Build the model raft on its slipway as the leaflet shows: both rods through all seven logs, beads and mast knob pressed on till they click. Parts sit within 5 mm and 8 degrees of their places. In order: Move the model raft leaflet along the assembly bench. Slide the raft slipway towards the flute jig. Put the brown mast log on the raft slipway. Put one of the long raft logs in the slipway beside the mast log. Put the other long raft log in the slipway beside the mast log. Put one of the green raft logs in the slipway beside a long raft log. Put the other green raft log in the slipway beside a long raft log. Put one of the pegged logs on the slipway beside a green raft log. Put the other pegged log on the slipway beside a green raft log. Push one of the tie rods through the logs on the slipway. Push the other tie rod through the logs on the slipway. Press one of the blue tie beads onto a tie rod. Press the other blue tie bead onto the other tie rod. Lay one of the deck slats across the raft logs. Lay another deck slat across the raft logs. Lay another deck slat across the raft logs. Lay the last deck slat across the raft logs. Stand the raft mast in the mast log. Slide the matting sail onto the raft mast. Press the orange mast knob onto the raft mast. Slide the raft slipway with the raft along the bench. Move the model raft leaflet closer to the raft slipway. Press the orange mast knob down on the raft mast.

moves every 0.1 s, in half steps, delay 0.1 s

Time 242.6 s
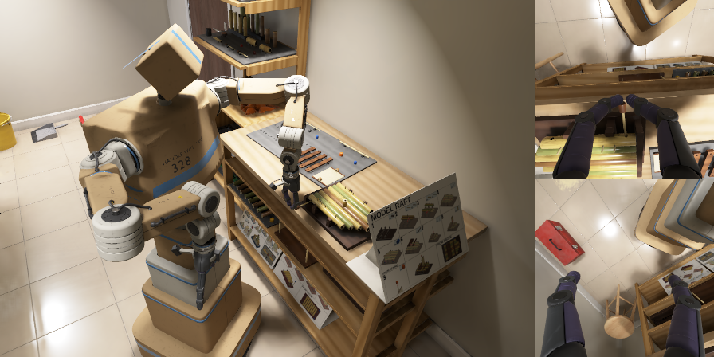C538 R456722412495600498510503599126t500426646i500574647e423638379 L522739516504600503449500586003t500510646i500490647e525640559

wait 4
L500500502
L500504502
L500508500
L502508500
L502508500
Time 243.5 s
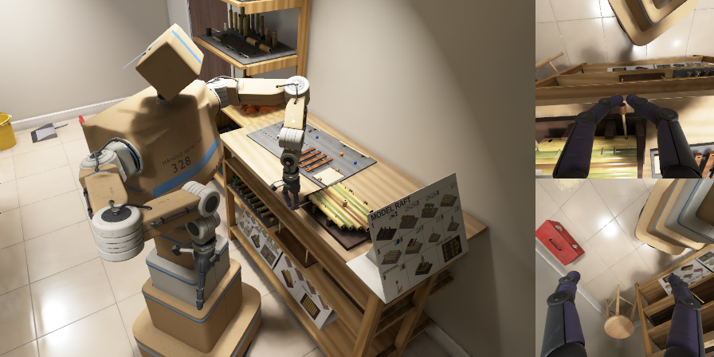C538 R456722412495600498510503599126t500426646i500574647e423638379 L523740516504600503449500586003t500510646i500490647e525641559

L502508502
L506506504
L508502507
L508502507
L508502507
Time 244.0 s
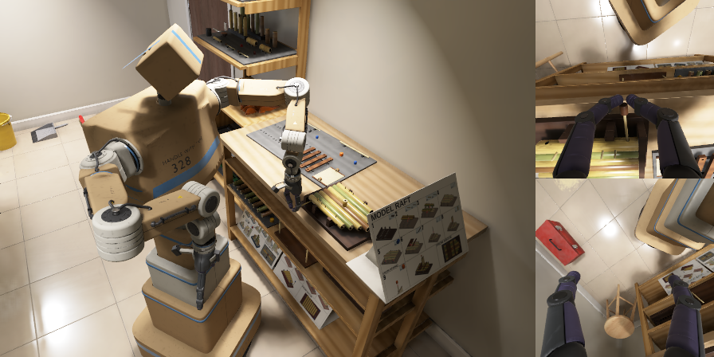C538 R456722412495600498510503599126t500426646i500574647e423638379 L524742516504600503449500586003t500510646i500490647e525643559

L507500509
L507498509
L510498507
L510498507
L508498507
